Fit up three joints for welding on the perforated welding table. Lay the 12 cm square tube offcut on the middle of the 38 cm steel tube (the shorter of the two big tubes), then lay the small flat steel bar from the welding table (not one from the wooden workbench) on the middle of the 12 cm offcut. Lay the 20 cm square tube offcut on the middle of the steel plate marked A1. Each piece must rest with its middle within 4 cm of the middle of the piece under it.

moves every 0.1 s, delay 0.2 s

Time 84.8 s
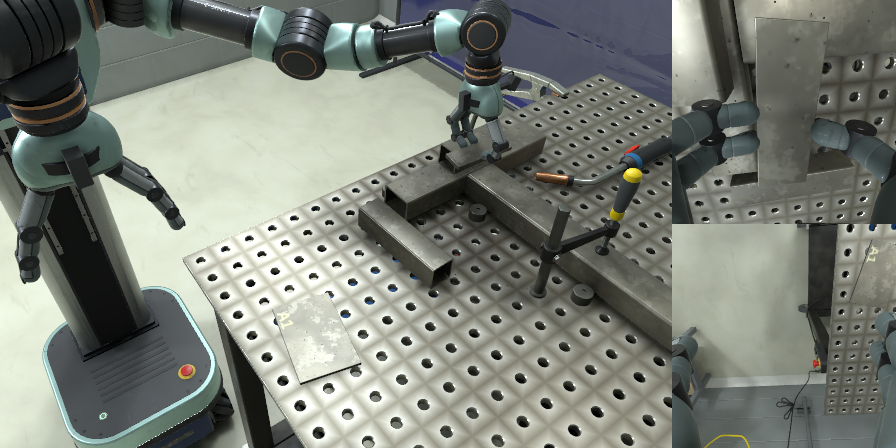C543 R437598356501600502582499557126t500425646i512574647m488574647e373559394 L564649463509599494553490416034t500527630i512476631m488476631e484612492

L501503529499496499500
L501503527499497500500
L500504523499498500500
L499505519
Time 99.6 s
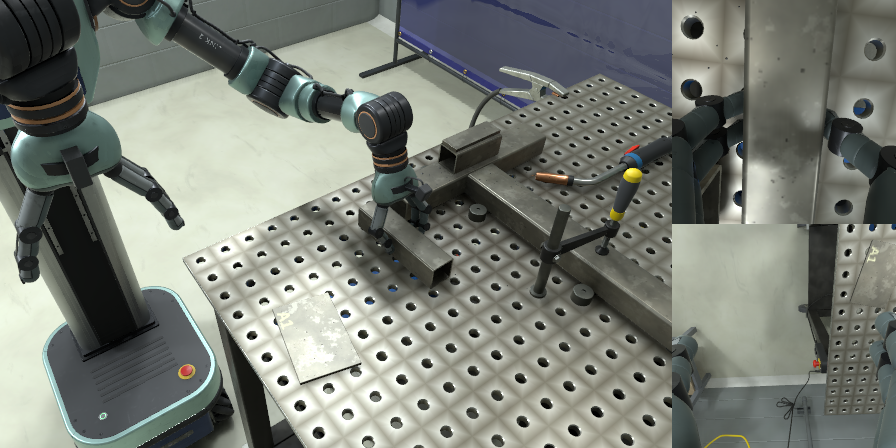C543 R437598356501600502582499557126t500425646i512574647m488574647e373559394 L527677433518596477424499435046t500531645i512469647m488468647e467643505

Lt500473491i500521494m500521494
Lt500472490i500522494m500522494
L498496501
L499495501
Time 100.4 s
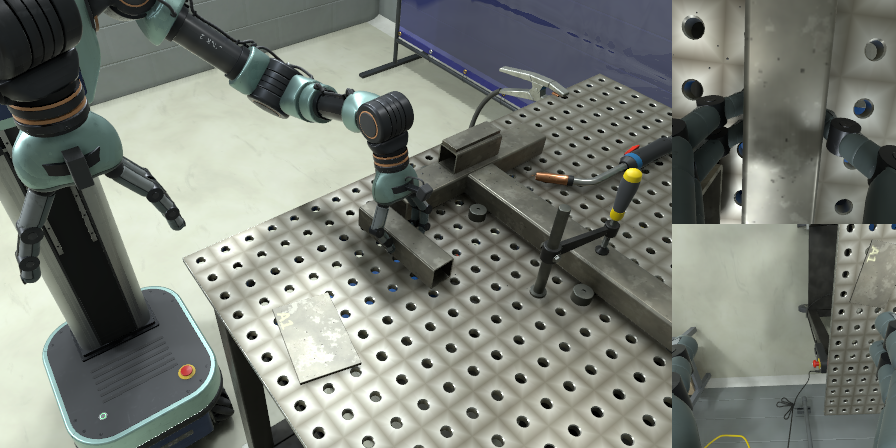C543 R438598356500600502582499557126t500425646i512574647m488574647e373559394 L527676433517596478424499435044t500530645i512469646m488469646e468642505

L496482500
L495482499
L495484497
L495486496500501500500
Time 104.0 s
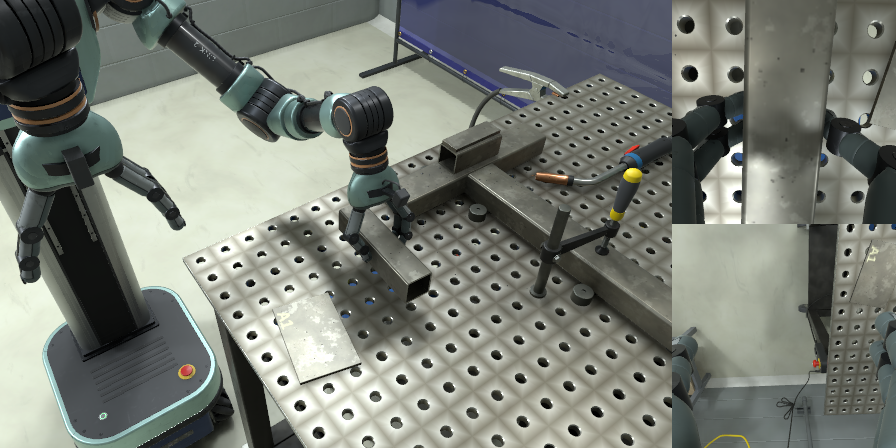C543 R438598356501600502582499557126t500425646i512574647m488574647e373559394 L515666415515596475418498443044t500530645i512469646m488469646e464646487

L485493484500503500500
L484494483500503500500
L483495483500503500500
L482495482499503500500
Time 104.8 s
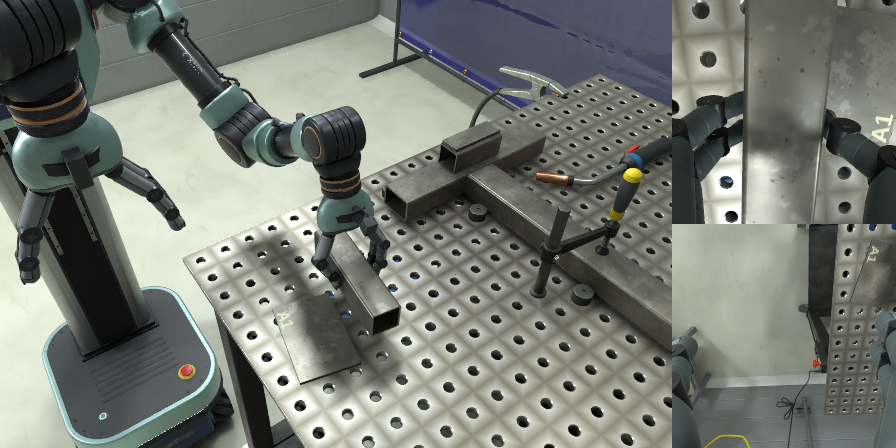C543 R438598356501600502582499557126t500425646i512574647m488574647e373559394 L503664399513596474413498451044t500530645i512469646m488469646e455649471

L482496485500504499500
L482496486500503500500
L483497487499502500500
L484497487499503500500
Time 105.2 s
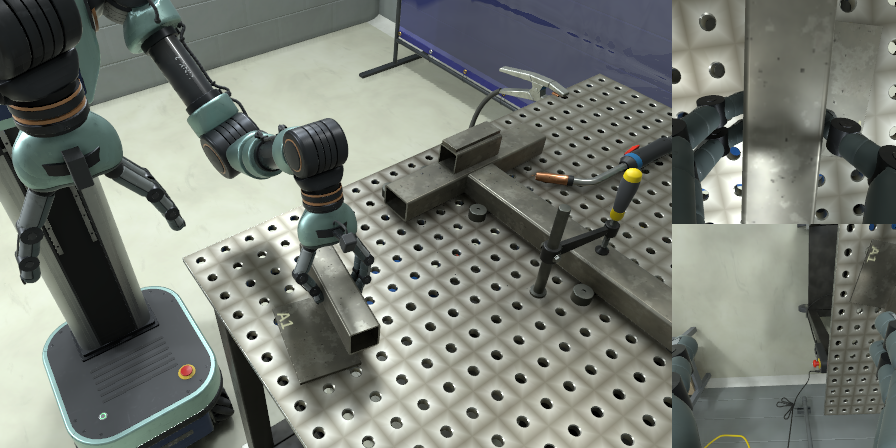C543 R437598356501600502582499557126t500425646i512574647m488574647e373559394 L496665392511596474410499456044t500530645i512469646m488469646e449649464

L484498489500503500500
L485500490500502500500
L489505494
L493509497500501500500
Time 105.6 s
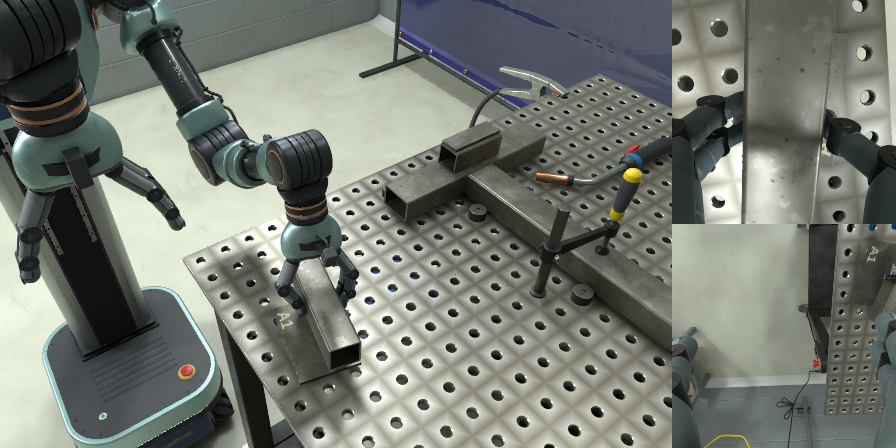C543 R438598356501600502582499557126t500425646i512574647m488574647e373559394 L490666387510596473409498459044t500530645i512469646m488469646e445650460

L496510500
L498509501
L498507501
L498505501
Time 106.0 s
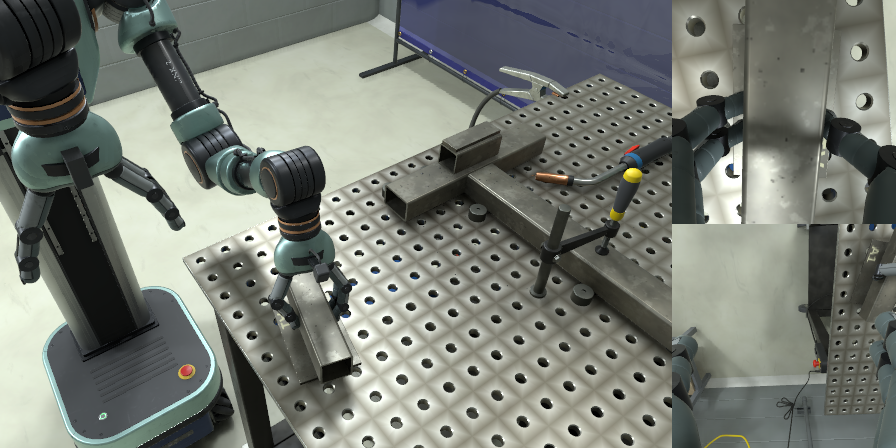C543 R438598356501600502582499557126t500425646i512574647m488574647e373559394 L489672386510596473408498460044t500530645i512469646m488469646e442652460

L497503501
L498501501
L498499500
hold
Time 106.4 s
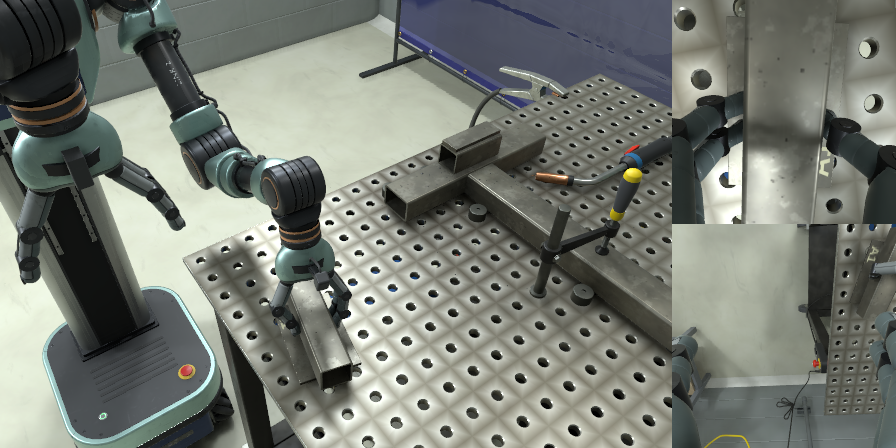C543 R437598356501600502582499557126t500425646i512574647m488574647e373559394 L489675386510596473408498460044t500530645i512470646m488469646e442653461

L499499500
hold
hold
L499501501t500479494i500517496m500517496
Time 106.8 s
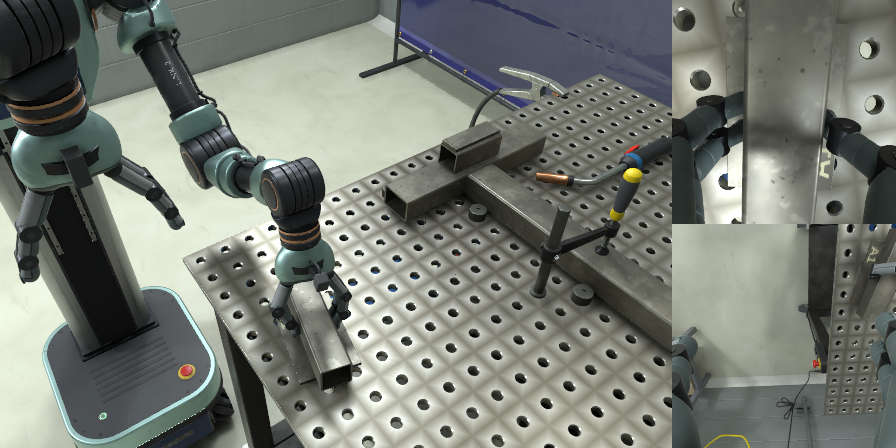C543 R437598356501600502582499557126t500425646i512574647m488574647e373559394 L489675385510596473408498460044t500530645i512469646m488469646e441652461

Lt500493498i500506499m500506499
Lt500501500i500499500m500499500
L498501500500500500500t500502500i500498500m500498500
Lt500503500i500497500m500497500
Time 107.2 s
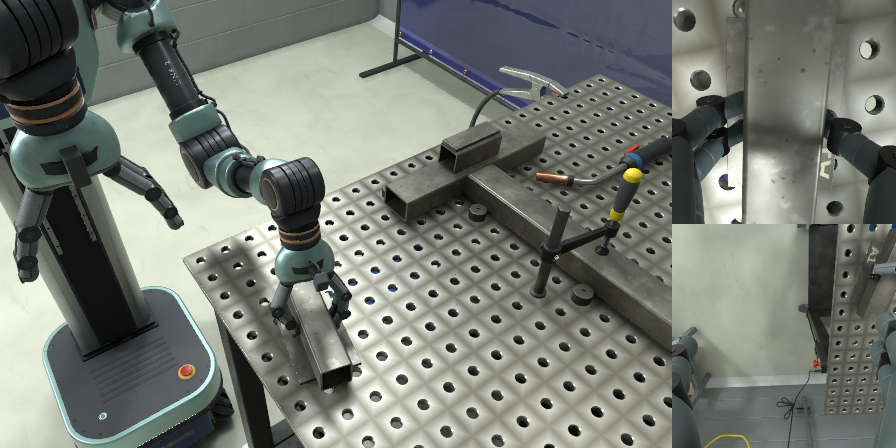C543 R437598356501600502582499557126t500425646i512574647m488574647e373559394 L489675385510596473408499460046t500532645i512469647m488469646e442653461

L498500501t500504500i500496500m500496500
Lt500509500i500491500m500491500
Lt500507500i500493500m500493500
Lm500496500
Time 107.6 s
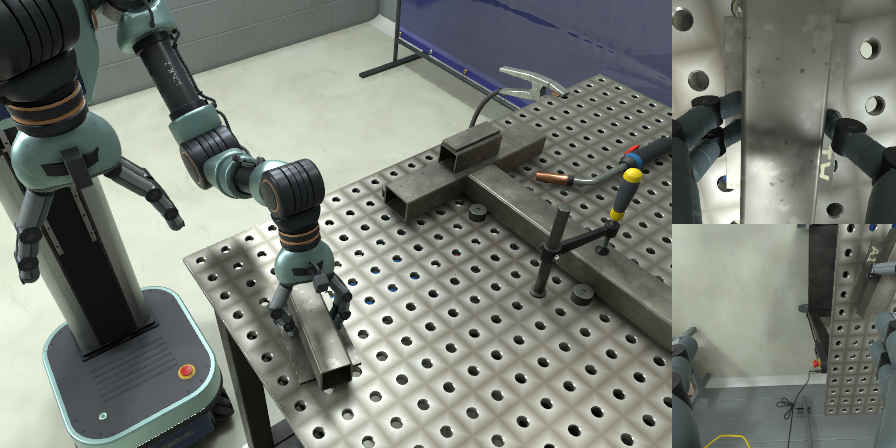C543 R437598356501600502582499557126t500425646i512574647m488574647e373560394 L489676385510596473408498460056t500537645i512464647m488464647e441653461

Li500499500
hold
hold
hold
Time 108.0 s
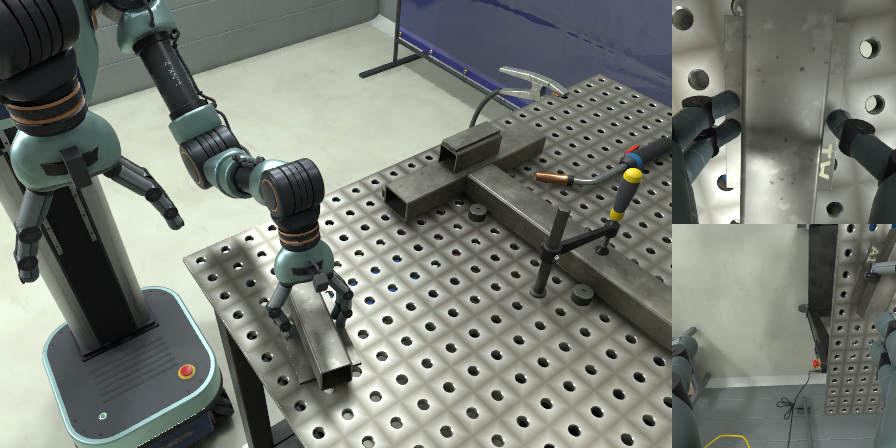C543 R437598356501600502582499557126t500425646i512574647m488574647e373559394 L488676385510596473408498460064t500541645i512460647m488460646e441653461

hold
L500499500
hold
hold
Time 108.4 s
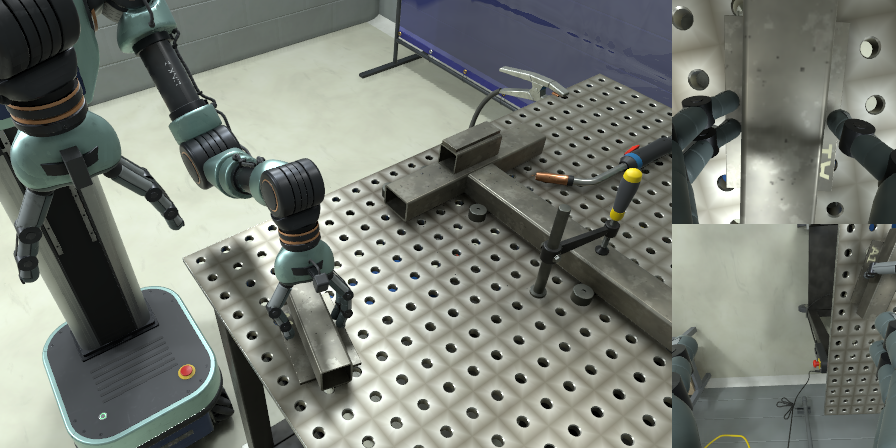C543 R437598356501600502582499557126t500425646i512574647m488574647e373559394 L489676385510596473408498460065t500541645i512460647m488460646e441653461

hold
L499497501t500509500i500492500m500492500
L499495501t500517500i500483500m500483500
L499491500499500499500t500522500i500477500m500478500
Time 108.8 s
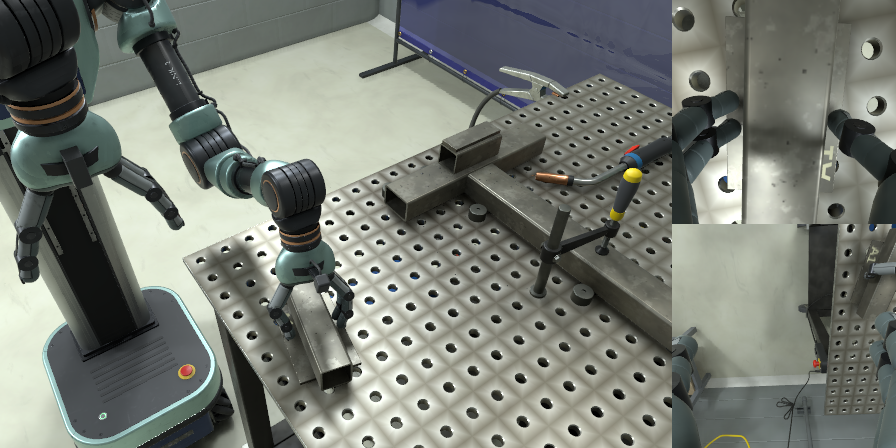C543 R437598356501600502582499557126t500425646i512574647m488574647e373559394 L489676385510596473408498460068t500543645i512458647m488458647e442653461

L499489500498500499500t500527500i500475500m500474500
L499486501497500499500t500516501i500485500
L499483502497500499500i500490499m500489499
L499480502496500499500t500504499
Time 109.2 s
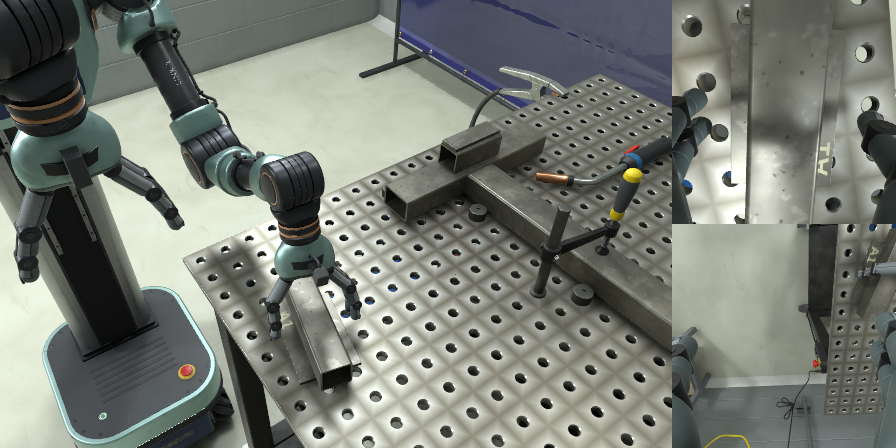C543 R437598356501600502582499557126t500425646i512574647m488574647e373559394 L489672385511595470408498460125t500572646i512430647m488429647e442652461

L499478501495500498500t500503499m500499500
L500477501495500498500
L500476501495500498500i500499500
L500475502494500498500
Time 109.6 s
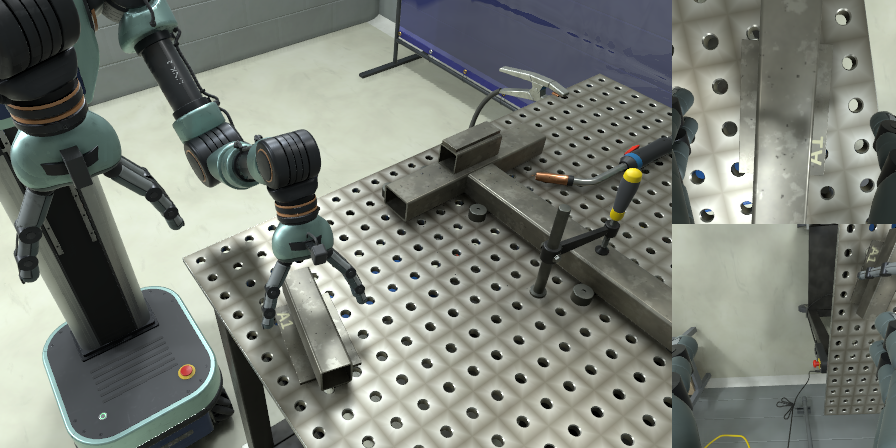C543 R437598356501600502582499557126t500425646i512574647m488574647e373559394 L489663386514592464408498460126t500575645i512427646m488426646e444652463

L500476503494500498500
L501477503493500498500
L502477503493500497500
L501478503493500497500
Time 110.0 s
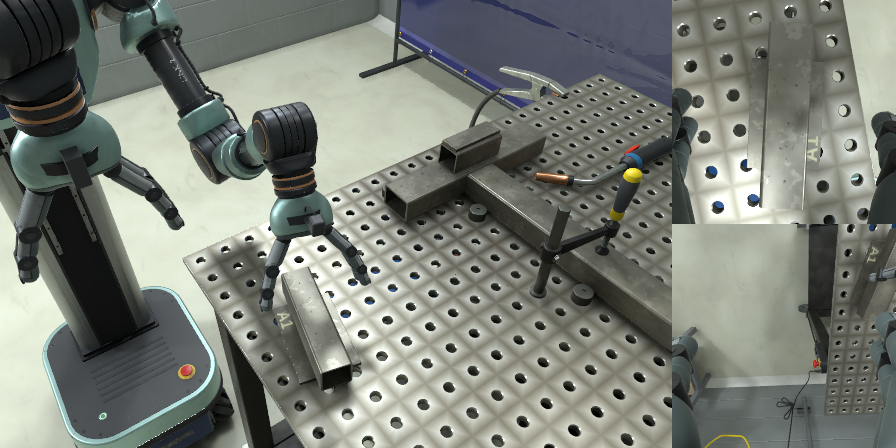C543 R437598356501600502582499557126t500425646i512574647m488574647e373559394 L490653387517588456408498460126t500576645i512426646m488426647e447652465

L500479503494500498500
L500481503495500498500
L501482502494500498500
L501487501495500498500
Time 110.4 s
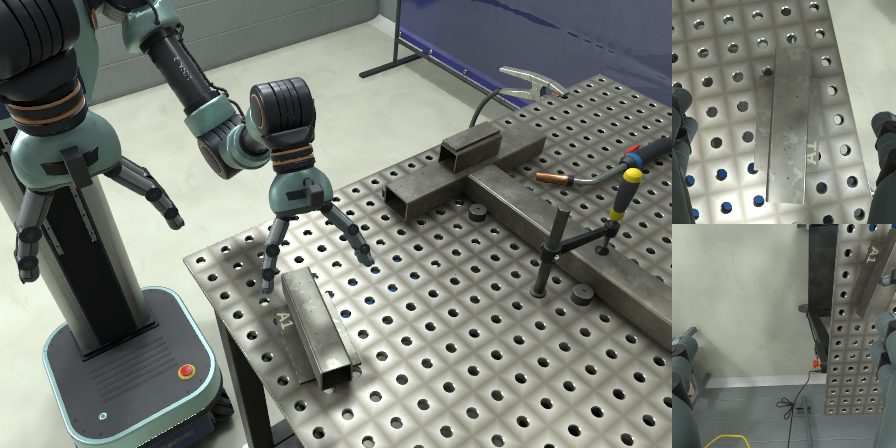C543 R437598356501600502582499557126t500425646i512574647m488574647e373559394 L491644388520583448408498460126t500576645i512426646m488426647e450651468

L500490501497500499500
L499493501498500499500
L499495501498500499500
hold
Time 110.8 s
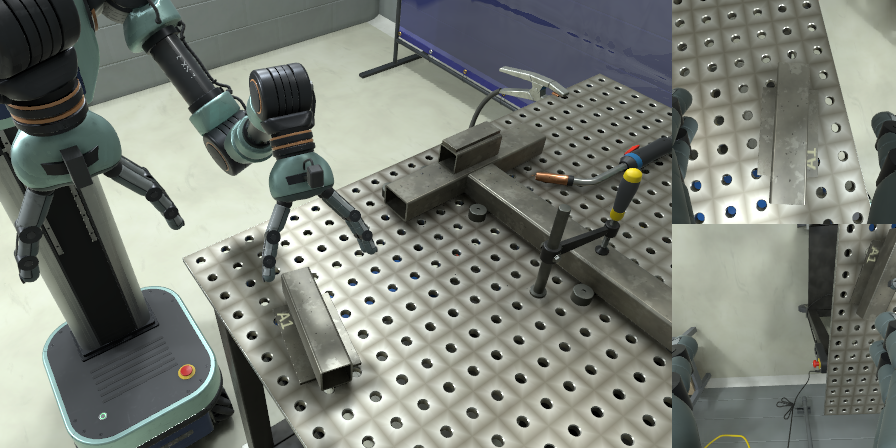C543 R437598356501600502582499557126t500425646i512574647m488574647e373559394 L491640388522579444408498460126t500576645i512426646m488426647e452651470

hold
hold
hold
hold
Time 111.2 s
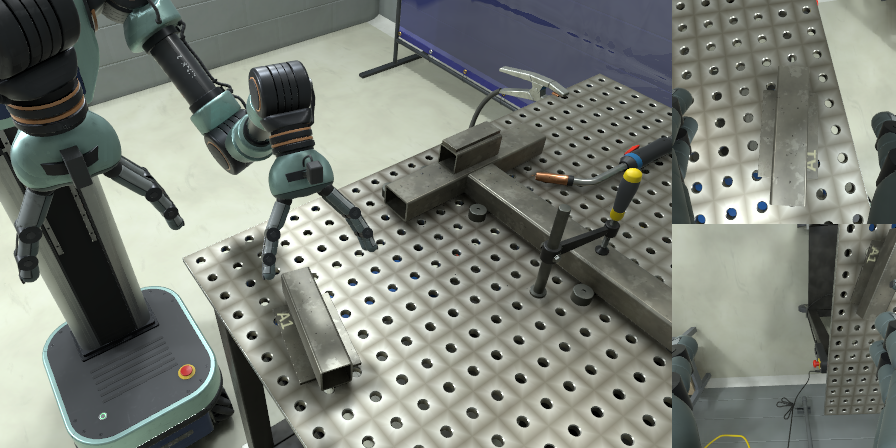C543 R437598356501600502582499557126t500425646i512574647m488574647e373560394 L491639388522579443408497461126t500576645i512426646m488426647e452651470

hold
hold
hold
hold
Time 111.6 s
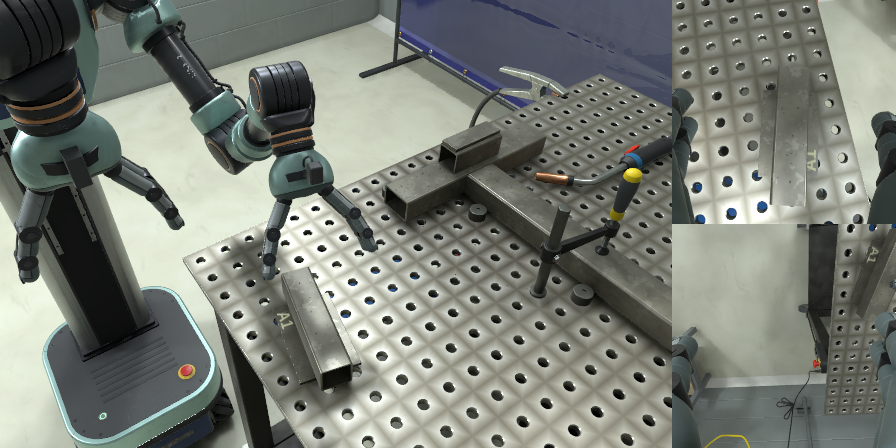C543 R437598356501600502582499557126t500425646i512574647m488574647e373560394 L491640388522579443408497461126t500576645i512426646m488426647e452651470

hold
hold
hold
hold
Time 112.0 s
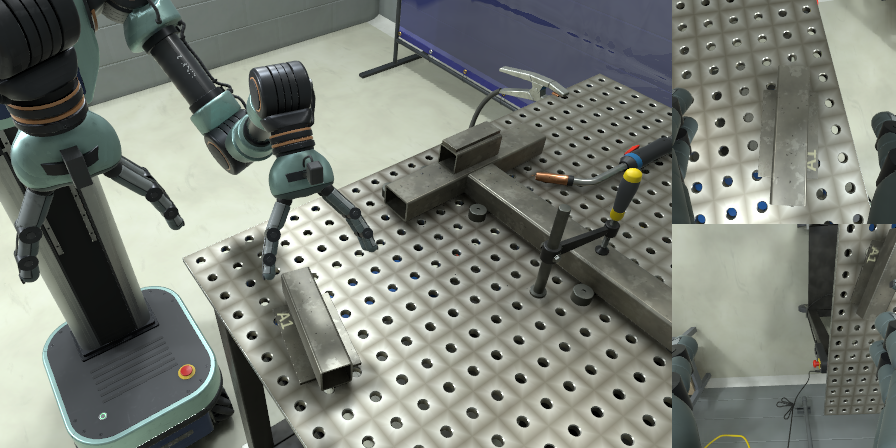C543 R437598356501600502582499557126t500425646i512574647m488574647e373560394 L491640388522579443408497461126t500576645i512426646m488426647e452651470

hold
hold
hold
hold
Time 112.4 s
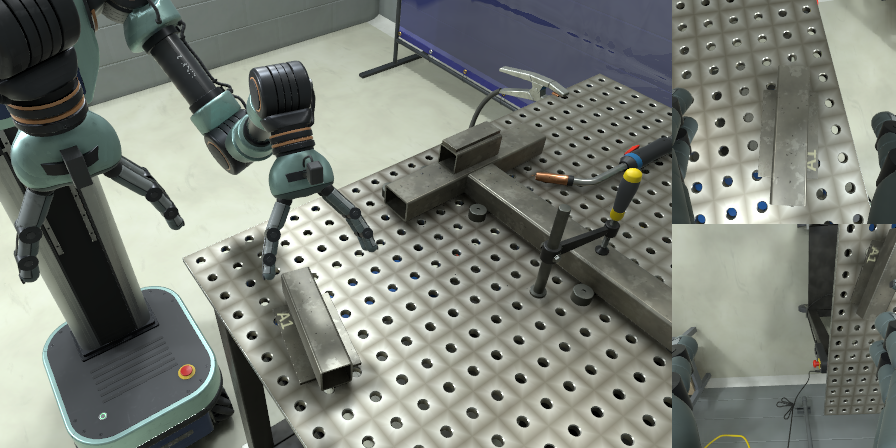C543 R437598356501600502582499557126t500425646i512574647m488574647e373560394 L491640388522579443408497461126t500576645i512426646m488426647e452651470

done
